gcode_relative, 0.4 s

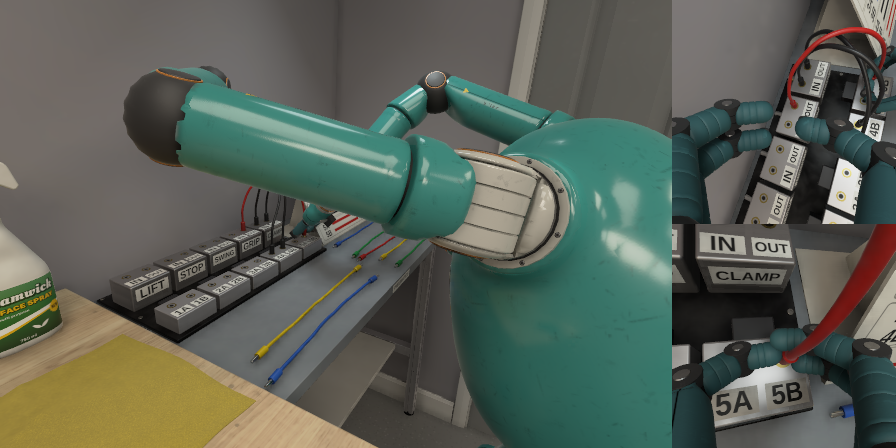R 621 -10 907, 71 -11 -69, 12 -95 28, 0, tips 0 -10 128, 12 -1 127, -12 12 131. L 657 161 1099, 52 -49 -70, -83 -49 -27, 16, tips 0 17 130, 12 -16 131, -12 -17 131. Base. Camera -101 622 1262, 65 -69 -33, -72 -69 3

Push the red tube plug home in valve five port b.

T1 G91 G1 X0.0 Y-0.3 Z-9.8
T1 M100 (thumb) 0.0 1.2 -0.8
T1 M100 (index) 0.0 -1.2 -0.4
T1 M100 (middle) 0.0 -1.9 -0.8
T2 G91 G1 X0.0 Y0.0 Z0.0 A0.0 B0.0 C0.0 S15.7
